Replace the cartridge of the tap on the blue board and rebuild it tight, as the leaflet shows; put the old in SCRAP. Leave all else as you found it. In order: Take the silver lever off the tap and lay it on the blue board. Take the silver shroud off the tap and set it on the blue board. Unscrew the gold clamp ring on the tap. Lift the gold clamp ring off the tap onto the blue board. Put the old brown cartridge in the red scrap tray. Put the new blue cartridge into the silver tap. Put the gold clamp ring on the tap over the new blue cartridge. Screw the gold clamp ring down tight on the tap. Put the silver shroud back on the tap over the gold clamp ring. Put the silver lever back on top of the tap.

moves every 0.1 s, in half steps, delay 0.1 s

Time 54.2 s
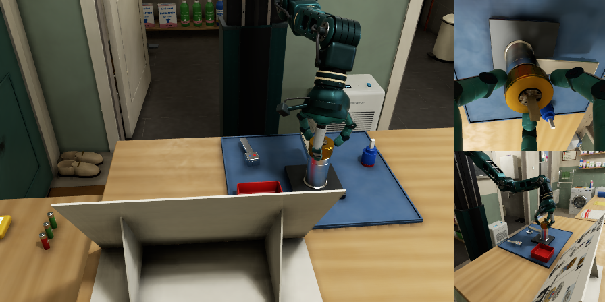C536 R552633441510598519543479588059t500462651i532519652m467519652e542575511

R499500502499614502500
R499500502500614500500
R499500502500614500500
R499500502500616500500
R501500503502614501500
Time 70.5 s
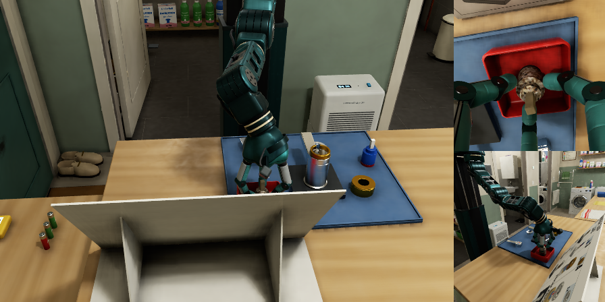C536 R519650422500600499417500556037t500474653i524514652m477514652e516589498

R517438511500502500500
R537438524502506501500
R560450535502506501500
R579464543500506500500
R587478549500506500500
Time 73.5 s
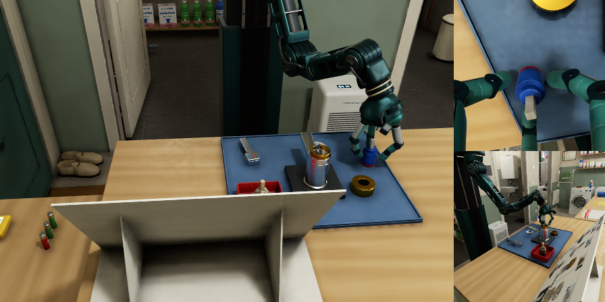C536 R590654464500600500424500566047t500468653i528516652m472516652e551621530

hold
hold
R499500502500504500500t500506500i495497500m504497500
R499500502500506500500t500512500i491495500m509495500
Rt500512500i490494500m510494500
Rt500513500i490494500m510494500
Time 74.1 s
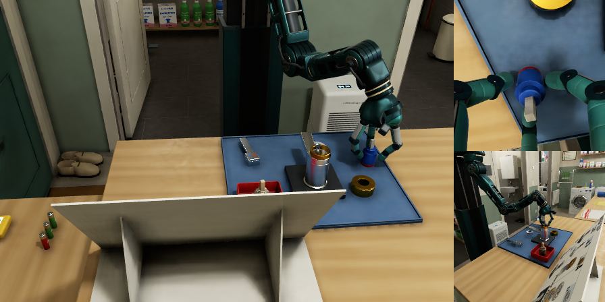C536 R590654464500600500426500567039t500473653i524514652m475514652e550622531

Rt500503499i497498499m503498499
R498498499t500509495i489494494m510494494
R498486499t500514492i481489489m518490489
R496470498t500517491i479488488m520488488
R487452491t500516492
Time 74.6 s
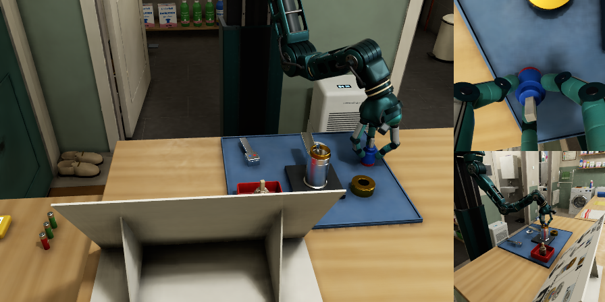C536 R590653464500600500426500568030t500478653i520512653m479512652e551621531

R472440484t500513494i483490491m516491492
R453436474t500511495i486492493m513492494
R436438463
R426440455t500511495
R423442454
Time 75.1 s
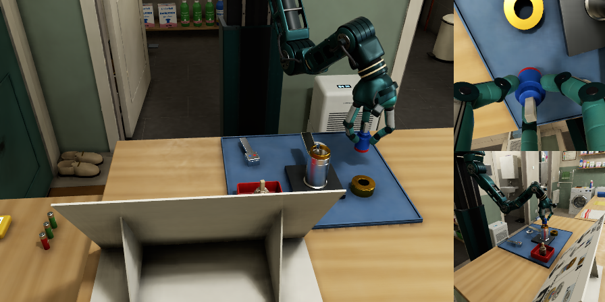C536 R581638459500600500426500568029t500478652i520512652m479512652e548617523

R424446452
R426452451
R429462455
R435474460499498502500
R450490470
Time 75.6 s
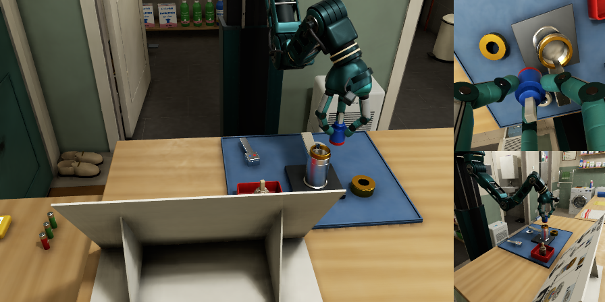C536 R560625446500600500426500568030t500478652i520512652m479512652e540607510

R466502478
R484504487
hold
hold
hold
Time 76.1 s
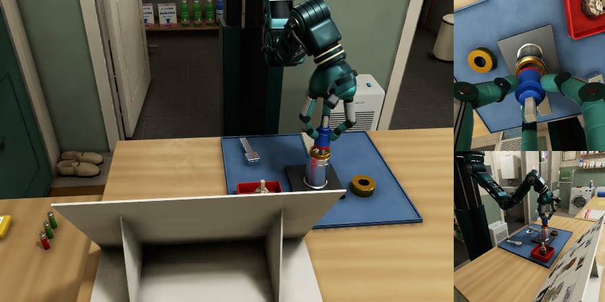C536 R552624441500600500426500567030t500478652i520512652m479512652e535604507

hold
R497512501
R496522500
R497524501
R500518500
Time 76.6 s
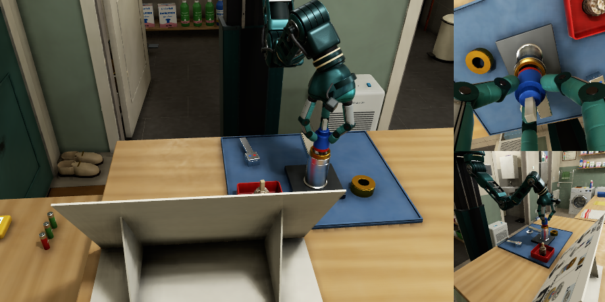C536 R552627441499600500426500567030t500478652i520512652m479512652e535605508

R500510500
hold
hold
R499510502
R499520502
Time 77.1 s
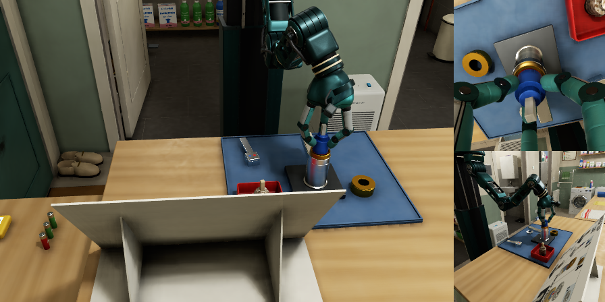C536 R552629441499600500426500567030t500478652i520512652m479512652e535606509

R500522500
R498518499
R500512500
hold
R500504500t500512495i484491492m515491493
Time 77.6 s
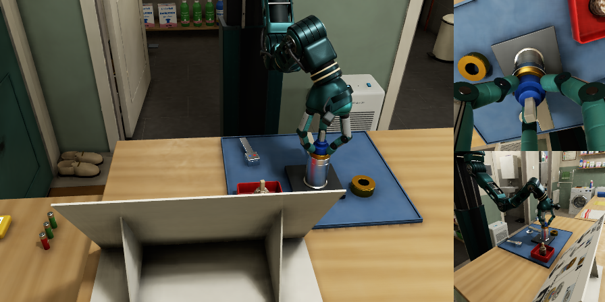C536 R552633441500600499426500567029t500478652i520512652m479512652e535608510

Rt500514494i482490490m517490491
Rt500511495i486492493m514492493
R500502500t500504498i495497498m505497498
R500498500t500499500i501500500m499500500
Rt500499500i501501500m499501500
R500496500t500498500i502501500m498501500
R500482500t500498500i502501500m498501500
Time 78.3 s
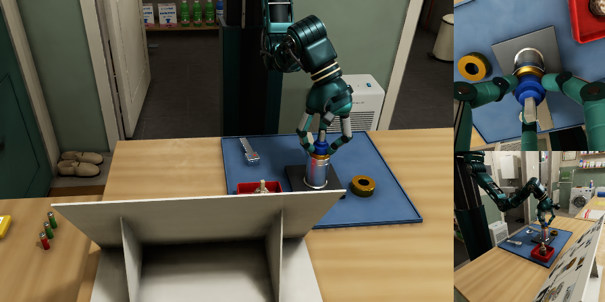C536 R552633441499600500426500567033t500476652i522513652m478513652e535608510

R498464499t500494500i505503500m495503500
R498448499t500489500i509505500m491505500
R499446502500498500500t500485500i512507500m488507500
R509464500501488503500
R523488498504476506500
